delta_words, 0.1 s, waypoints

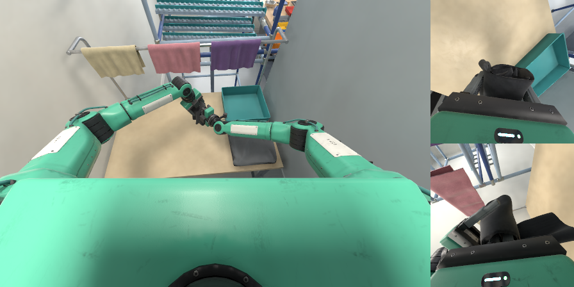R -104 635 571, -68 7 73, -3 99 -12, 4. L -99 647 571, 25 94 23, 69 -34 64, 77. Base. Head 0 62. Camera 900, 0 89 47, 100 0 0

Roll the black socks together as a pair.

R left 1 down 1 tipaway 0 close 4 L right 0 tipaway 0 close 3 B501500500 E496499
